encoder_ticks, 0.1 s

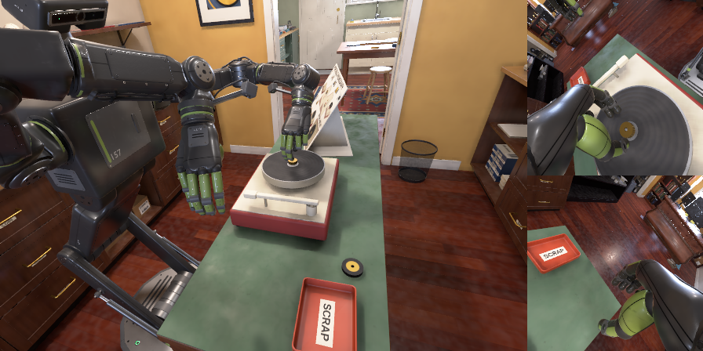R joints 130 21 -117 105 -81 100 -43, 451 -142 1076, 0 0 -100, 43 -90 0, 60, tips 15 9 124, 21 84 125, 4 84 125, -12 85 122, -27 83 111. L joints 91 49 -88 79 124 -77 -67, 507 210 985, 0 0 -100, 8 100 0, 42, tips 15 -18 124, 24 -75 125, 7 -76 125, -10 -40 66, -21 -39 60. Torso joints 403. Base. Camera 691 -486 1377, -32 77 -55, 94 32 -9
3525,2283,717,3245,1123,3182,1554,60,15,9,124,21,84,125,4,84,125,-12,85,122,-27,83,111,3085,2600,1046,2945,3459,1172,1281,42,15,-18,124,24,-75,125,7,-76,125,-10,-40,66,-21,-39,60,403,0,0,2048

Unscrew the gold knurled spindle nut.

3525,2283,717,3245,1123,3182,1554,60,15,10,125,21,85,125,4,84,125,-12,85,122,-28,86,109,3063,2602,1046,2944,3452,1185,1267,42,14,-19,124,24,-75,126,7,-76,125,-10,-40,66,-22,-39,60,403,0,0,2048
